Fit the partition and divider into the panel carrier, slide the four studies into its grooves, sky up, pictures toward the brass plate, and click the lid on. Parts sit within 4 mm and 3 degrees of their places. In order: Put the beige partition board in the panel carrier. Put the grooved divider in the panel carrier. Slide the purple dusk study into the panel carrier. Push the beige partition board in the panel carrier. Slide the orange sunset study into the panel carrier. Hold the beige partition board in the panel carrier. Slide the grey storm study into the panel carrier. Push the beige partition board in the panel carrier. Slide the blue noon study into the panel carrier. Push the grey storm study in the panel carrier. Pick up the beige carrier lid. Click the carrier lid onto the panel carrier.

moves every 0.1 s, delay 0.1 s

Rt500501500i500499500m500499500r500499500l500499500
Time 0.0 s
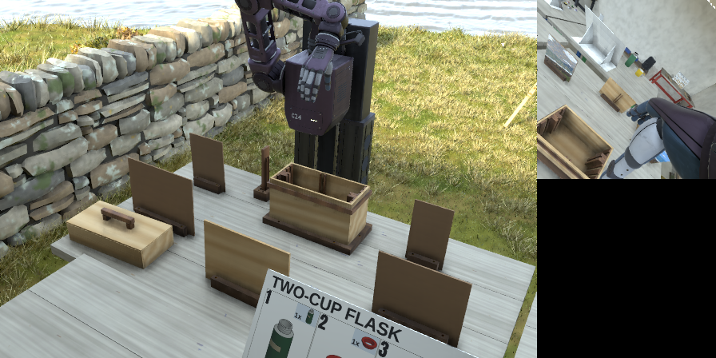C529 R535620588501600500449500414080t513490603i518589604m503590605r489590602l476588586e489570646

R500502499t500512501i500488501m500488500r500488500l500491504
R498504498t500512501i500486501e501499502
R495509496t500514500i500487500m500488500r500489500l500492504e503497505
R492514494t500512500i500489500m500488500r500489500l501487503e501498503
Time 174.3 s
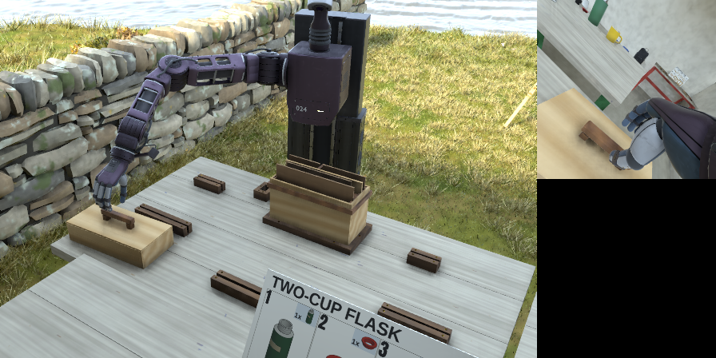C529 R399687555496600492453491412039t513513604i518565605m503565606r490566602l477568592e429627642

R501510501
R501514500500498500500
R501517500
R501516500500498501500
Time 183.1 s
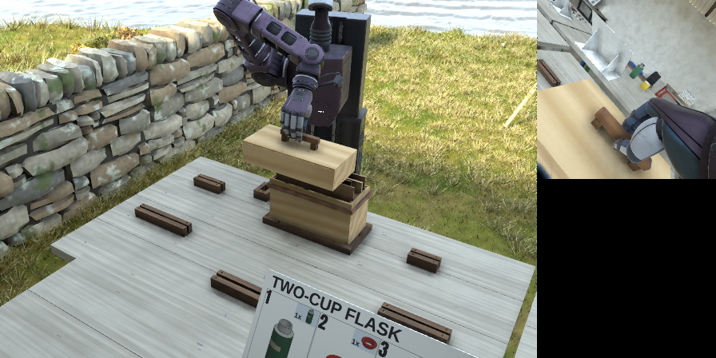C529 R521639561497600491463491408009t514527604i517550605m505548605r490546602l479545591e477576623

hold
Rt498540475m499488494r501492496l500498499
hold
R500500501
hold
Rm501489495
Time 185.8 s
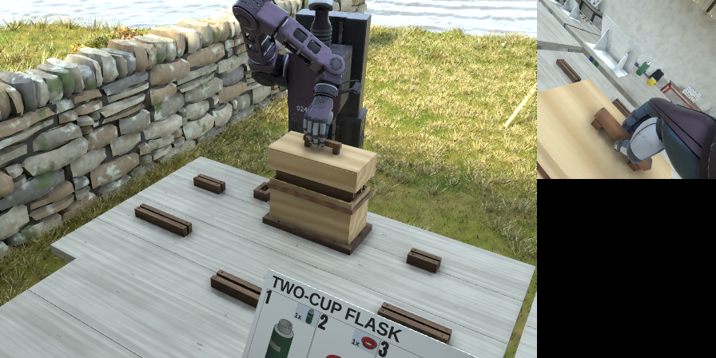C529 R537651574501600491462492408009t513527604i517550605m504548605r490546602l478545591e490575619

R500513501e500510490
R500510501e497512489
R501508500e496512490
R500505500499501500500e496510492
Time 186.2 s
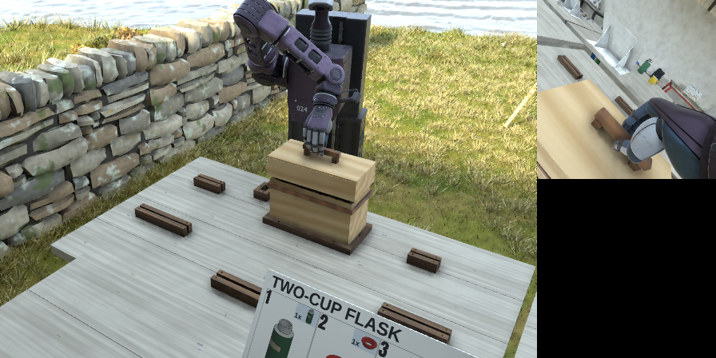C529 R536657575501600491461492408009t513527604i517550605m504548605r490546602l478545591e490579615

R501503500e496508494
hold
hold
hold
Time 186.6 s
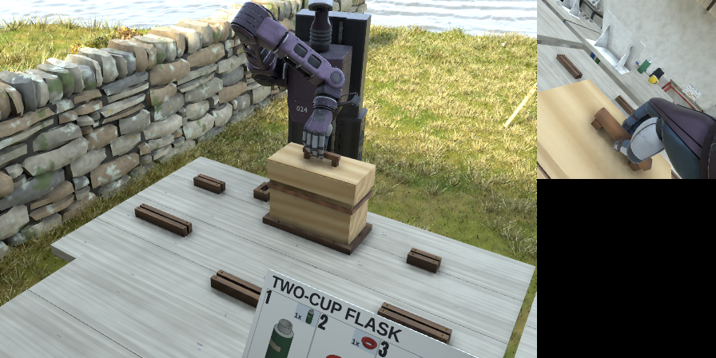C529 R536658574501600491461492408009t513527604i517550605m504548605r490546602l478545591e489582612

R500499501
R499500501
R500501501
R500501501
R501501501
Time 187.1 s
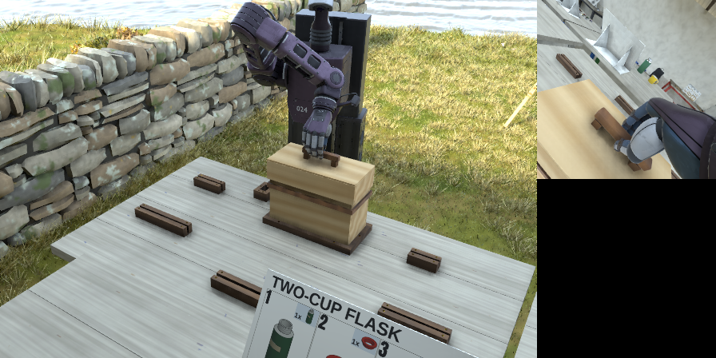C529 R536659574501600491461492408009t513527604i517550605m504548605r490546602l478545591e489583612

hold
R501501501
R501501501t500540476l500497499
R501502500
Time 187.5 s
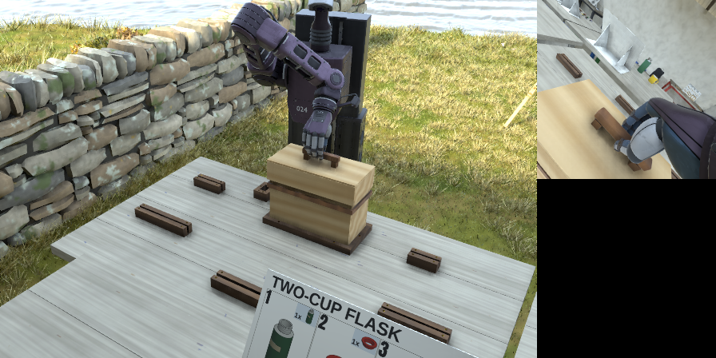C529 R536659575501600491461492408009t513527604i517550605m504548605r490546602l478545591e489583612

hold
hold
R500500501
hold
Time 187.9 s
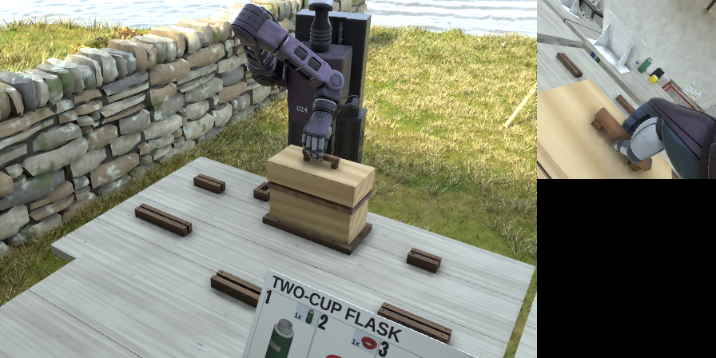C529 R536660574501600491461492408009t513527604i517549605m504548605r490546602l477544591e489583612

Rt500541475l502497499
hold
R501499500501501500500
R501500500
R501501500501500500500
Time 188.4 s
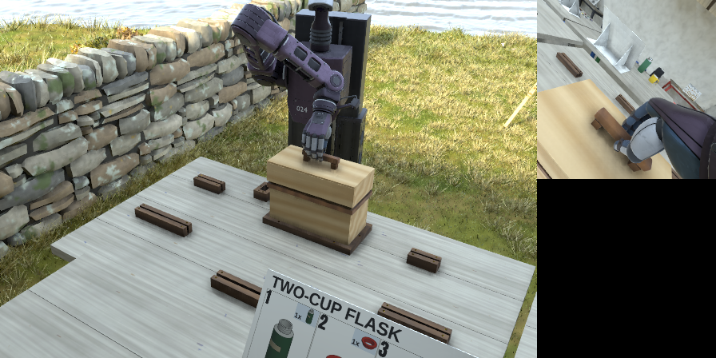C529 R536660574501600491460492409009t513527604i517549605m504548605r490546602l478544591e489583612

R500501501e496506496
R500501501e495507495
R500502501
R501502500
